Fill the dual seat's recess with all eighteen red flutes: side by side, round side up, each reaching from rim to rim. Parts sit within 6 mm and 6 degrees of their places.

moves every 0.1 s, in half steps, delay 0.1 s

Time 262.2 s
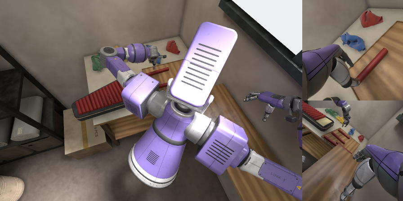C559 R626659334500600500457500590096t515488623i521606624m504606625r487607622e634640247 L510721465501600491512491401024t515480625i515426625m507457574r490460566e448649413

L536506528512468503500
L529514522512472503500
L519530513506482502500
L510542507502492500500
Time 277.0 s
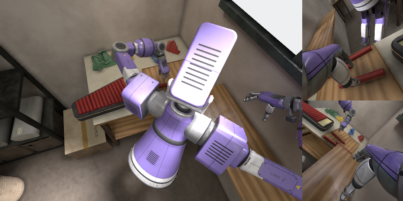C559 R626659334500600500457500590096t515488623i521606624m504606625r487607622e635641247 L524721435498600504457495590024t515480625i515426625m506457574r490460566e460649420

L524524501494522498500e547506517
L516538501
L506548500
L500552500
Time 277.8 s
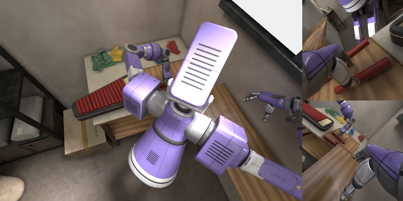C559 R626659334500600500457500590096t515488623i521606624m504606625r487607622e634641247 L530736435500600500472500596024t515480625i515426625m506457574r490460566e472656424

L500534500
L500528498e512506503
L500518500
L500510502
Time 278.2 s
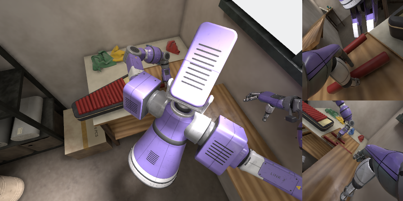C559 R626659334500600500457500590096t515488623i521606624m504606625r487607622e634641247 L530744434500600500472500596024t515480625i515426625m506457574r490460566e475659424

L500506500
hold
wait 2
Lt500493500i500505500
hold
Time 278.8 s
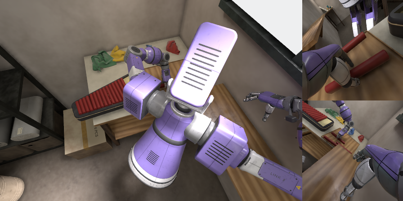C559 R626659334500600500457500590096t515488623i521606624m504606625r487607622e634641247 L530745435500600500472500596024t515480625i515426625m506457574r490460566e475660424

Lt500494500i500505500
Lt500495500i500506500
Lt500495500
Lt500495500i500506500
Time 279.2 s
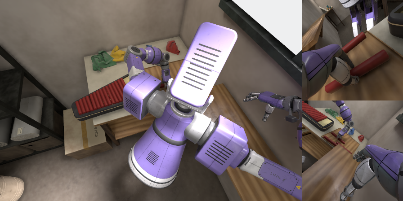C559 R626659334500600500457500590096t515488623i521606624m504606625r487607622e634641247 L530745435500600500472500596012t515472625i515433626m506457574r490460566e475660424

Lt500499499i500502499
Lt500495498i500506498m500500499r500500499
Lt500491497i501509497m500500497r500500497
Lt501491498
Lm500500497r500500497
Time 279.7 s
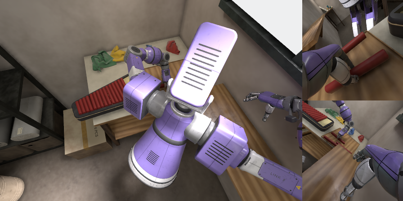C559 R626659334500600500457500590096t515488623i521606624m504606625r487607622e634641247 L530745435500600500472500596010t515471624i515435625m506457572r490460564e475660424

Lm500500497r500500497
Lm500500497
Lm500500497r500500497
hold
L500496500t500492498m500500497r500499497
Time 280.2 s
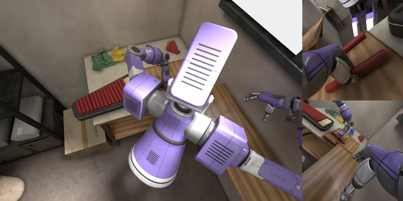C559 R626659334500600500457500590096t515488623i521606624m504606625r487607622e634641247 L530745435500600500472500596010t515471624i515435625m507457568r490460560e475660424

L502488500
L502476500m500500497r500499498
L500466500
L500458502m500499498r500499499
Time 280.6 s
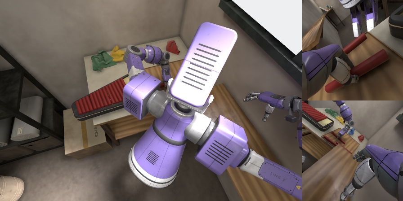C559 R626659334500600500457500590096t515488623i521606624m504606625r487607622e634641247 L530743435500600500472500596010t515471624i515435625m507457565r490459557e475658424

L502450504
L500446502
L500444502
L496446500e486474497
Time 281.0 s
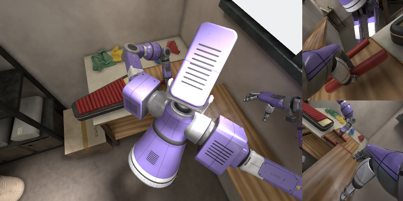C559 R626659334500600500457500590096t515488623i521606624m504606625r487607622e634641247 L530731435500600500472500596010t515471624i515435625m507456563r490458556e471653424

L492454498
L488464497502494502500
L482474497504482502500
L474484501506472502500
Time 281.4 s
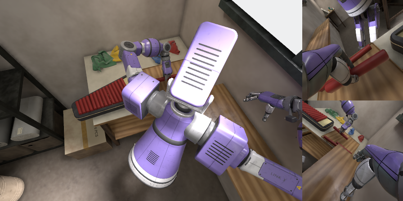C559 R626659334500600500457500590096t515488623i521606624m504606625r487607622e634640247 L529723435500600501471499596010t515471624i515435625m507456563r490458556e468650423

L468492500508468504500
L466496500508466504500
L468500502508466504500
L466502502508466504500
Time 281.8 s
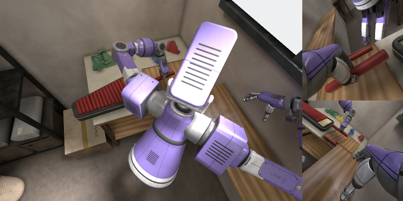C559 R626659334500600500457500590096t515488623i521606624m504606625r487607622e634640247 L522720435496600506448492585010t515471624i515435625m507456563r490458556e454649417

L466502502506468506500
L464500502506466506500
L462498502506466506500
L458498500508466506500
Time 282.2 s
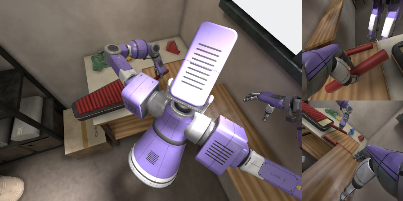C559 R626659334500600500457500590096t515488623i521606624m504606625r487607622e634640247 L515721436490599509431487572010t515471624i515435625m507456563r490458556e448648413

L458500500506468508500
L458500498506468508500
L458498498506468508500
L456498496504466508500
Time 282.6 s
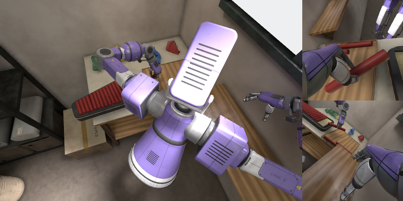C559 R626659334500600500457500590096t515488623i521606624m504606625r487607622e634640247 L506721436482598510417480552010t515471624i515435625m507456563r490458556e439649406

L454498497504466508500
L454498497504466508500
L454498495503466510500e470510462
Re502504502 L456498494501466510500
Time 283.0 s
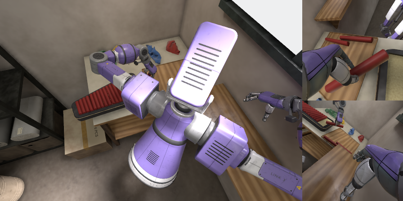C559 R626659334500600500457500590096t515488623i521606624m504606625r487607622e634641247 L495720435474596507408473527010t515471624i515435625m507456563r490458556e430649396

L458498492501468510500e474508462
Re498492496 L459498490501468510500
Re498496498 L455504483499466510500e476512459
L455500485500466508500
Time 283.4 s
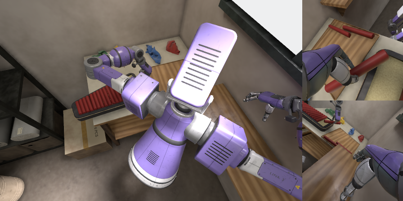C559 R626659334500600500457500590096t515488623i521606624m504606625r487607622e634640247 L486720433466594501406466504010t515471624i515435625m507456563r490458556e425650388

L453506487499466510500
L453500489499468510500
L453500485497468510500
L455502481497466510500
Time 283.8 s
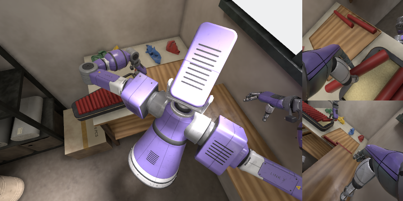C559 R626659334500600500457500590096t515488623i521606624m504606625r487607622e634641247 L477720430461592493409460485010t515471624i515435625m507456563r490458556e422651382

L459504482497466510500
L465508486498470508500
L471514488496476506500e493506482
L480520491498486504500
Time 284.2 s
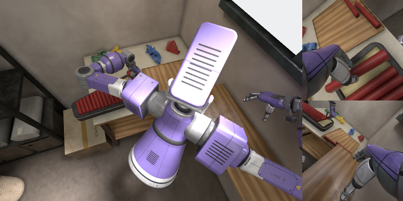C559 R626659334500600500457500590096t515488623i521606624m504606625r487607622e634640247 L467721425459589480419454463010t515471624i515435625m507456563r490458556e419651375

L488524493500494502500
L494524496
L498520500
L500514500
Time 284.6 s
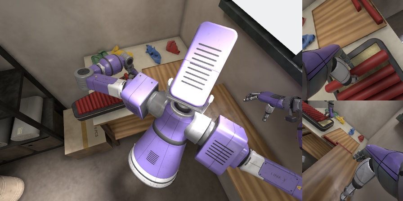C559 R626659334500600500457500590096t515488623i521606624m504606625r487607622e634640247 L465726424458588477422453460010t515471624i515435625m507456563r490458556e419651374

hold
hold
hold
L500502500
L500508500
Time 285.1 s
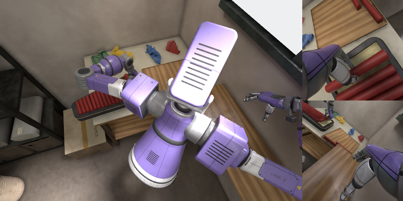C559 R626659334500600500457500590096t515488623i521606624m504606625r487607622e634640247 L465727424458588478421453460010t515471624i515435625m507456563r490458556e419651375

L498514500500498500500
L498518498502498502500
L498520498
L500518498502500502500
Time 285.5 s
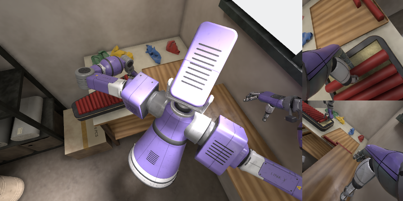C559 R626659334500600500457500590096t515488623i521606624m504606625r487607622e634640247 L465730424458588478422452459010t515471624i515435625m507456563r490458556e419651375

L500514500
L500508500502498500500
L500504502
hold
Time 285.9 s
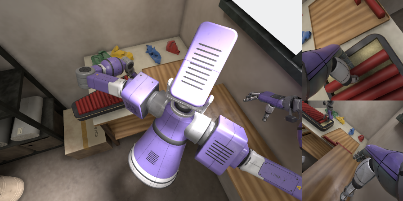C559 R626659334500600500457500590096t515488623i521606624m504606625r487607622e634640247 L465733424458588478423452458010t515471624i515435625m507456563r490458556e420651376

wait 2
L500496500t501496499i501504499
Lt501500500i500501500
L500494500t500501500i500499500
L500494500t500502500i500498500
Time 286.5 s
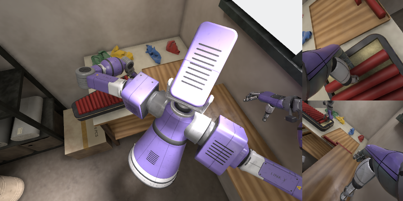C559 R626659334500600500457500590096t515488623i521606624m504606625r487607622e634640247 L465733424458588478423452458011t515471624i515435625m507456563r490458556e419651376

Lt499502500i500498500
Lt500503500i500497500m500500501
Lt500503500i500498500m500501505r500501504
Lm500500506r500502506
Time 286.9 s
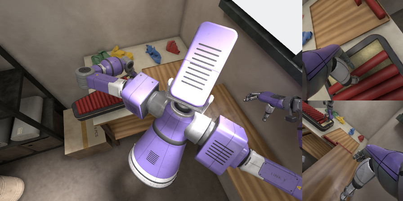C559 R626659334500600500457500590096t515488623i521606624m504606625r487607622e634640247 L465732424458588478423453458016t515474624i515431625m507456564r490458557e419651376

Lm500500506r500502507
Lt500501500m500500503r500501505
L498500498m500500502r500500503
L496500496m500500502r500500502
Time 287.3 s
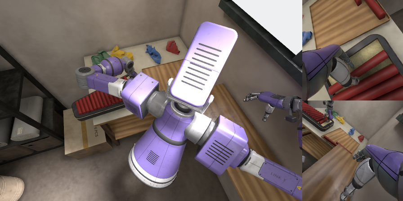C559 R626659334500600500457500590096t515488623i521606624m504606625r487607622e634640247 L465732424458588478423452458017t515476624i515431625m507456570r490460564e419651376

L494500494
L492500494m499500502
L490500495m499500502e497506488
L490500495m500500502
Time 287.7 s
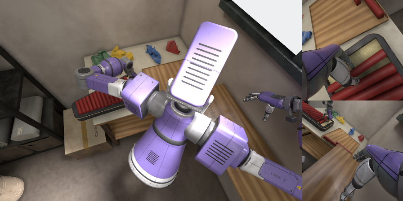C559 R626659334500600500457500590096t515488623i521606624m504606625r487607622e634640247 L464732423458588478423452458017t515476624i515431625m506456572r490460566e419651374

L490498495
L492498496
L494500498
hold
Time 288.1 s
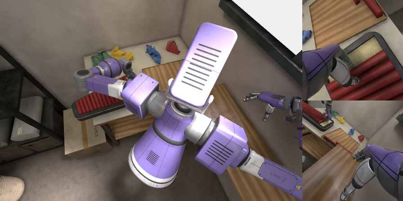C559 R626659334500600500457500590096t515488623i521606624m504606625r487607622e634641247 L462732422458588478423453458018t515476624i515430625m507457574r490460566e418651371

L498500500
hold
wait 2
L502498500
L502494502
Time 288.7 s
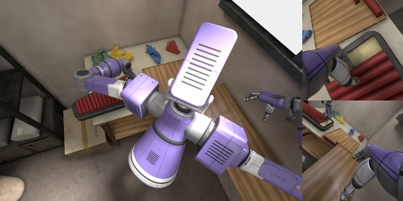C559 R626659334500600500457500590096t515488623i521606624m504606625r487607622e634641247 L461732422458588478423452458018t515476624i515430625m507457574r490460566e418651371

L504486502
L508478502
L514470503500502500500
L520466505500506498500
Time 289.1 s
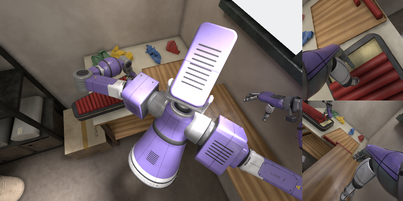C559 R626659334500600500457500590096t515488623i521606624m504606625r487607622e634641247 L463727422458588479423453458018t515476624i515430625m507457574r490460566e418651371

L534472508502518494500
L547484511502528492500e509506527
L555494513503532490500
L559498515503532490500
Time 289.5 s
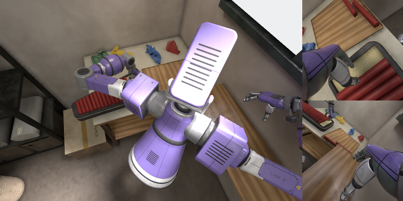C559 R626659334500600500457500590096t515488623i521606624m504606625r487607622e634641247 L470723424459590486416456469018t515476624i515430625m507457574r490460566e419651374

L559498511503534488500
L562494507503534488500
L562494505501532488500
L562496505501532488500
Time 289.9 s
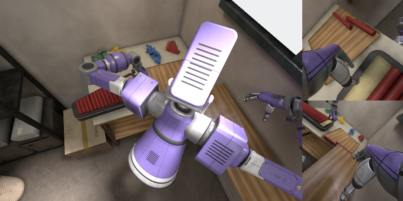C559 R626659334500600500457500590096t515488623i521606624m504606625r487607622e634640247 L485723427465594498407465492018t515476624i515430625m507457574r490460566e423651385

L562498501501534488500
L562496497499534488500
L560498493499532488500
L558500493499532488500
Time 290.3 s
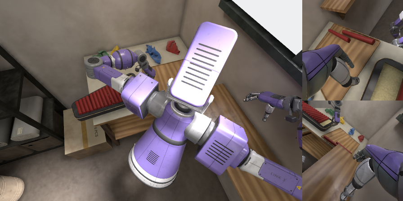C559 R626659334500600500457500590096t515488623i521606624m504606625r487607622e634640247 L497722427472596504405472512018t515476624i515430625m507457574r490460566e427650392

L559500489497534490500
L557498489497534490500
L555498485495532490500
L553498483495532488500
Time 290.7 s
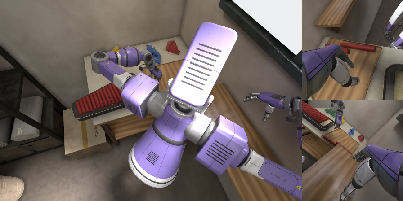C559 R626659334500600500457500590096t515488623i521606624m504606625r487607622e634640247 L510722425482598508410480538018t515476624i515430625m507457574r490460566e436649402

L551498481495532490500
L549496479495532490500
L547496477492534492500
L545498474492534492500
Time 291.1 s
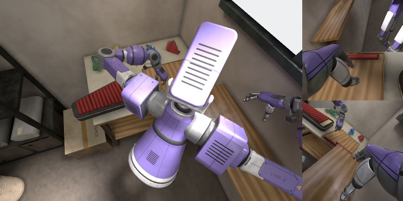C559 R626659334500600500457500590096t515488623i521606624m504606625r487607622e634640247 L521721420490599507420488559018t515476624i515430625m507457574r490460566e443649409

L546498472492534492500e542494532
Re502504502 L542498470492532492500
L540496470492532492500
L540498470490534493500e546500529
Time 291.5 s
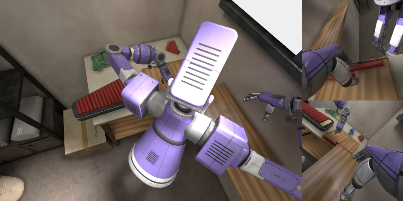C559 R626659334500600500457500590096t515488623i521606624m504606625r487607622e634640247 L529721415497600504434495575018t515476624i515430625m507457574r490460566e450648414

L540496472490532493500
L536500470490532493500
L530510472490530495500
L521518479492526496500
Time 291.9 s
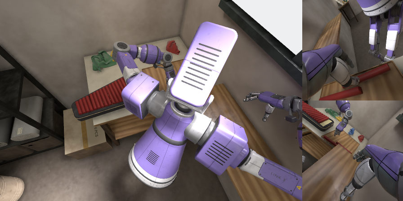C559 R626659334500600500457500590096t515488623i521606624m504606625r487607622e634640247 L538721408502600496456504590018t515476624i515430625m507457574r490460566e462650421

L513534487494516498500
L504546492e520514507
L500554496
L500554498
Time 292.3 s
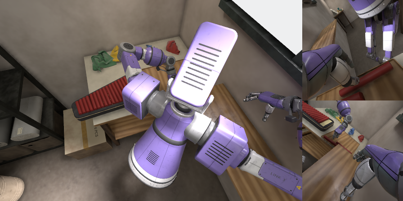C559 R626659334500600500457500590096t515488623i521606624m504606625r487607622e634641247 L540730406502600493462507592018t515476624i515430625m507457574r490460566e467653423

L500548500
L500542502
L500530502
L500520500
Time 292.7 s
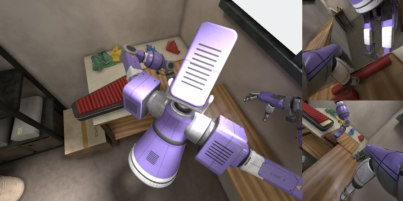C559 R626659334500600500457500590096t515488623i521606624m504606625r487607622e634641247 L540739406502600493462507592018t515476624i515430625m507457574r490460566e470657423

L500510500
hold
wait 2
L500504500
L502510500
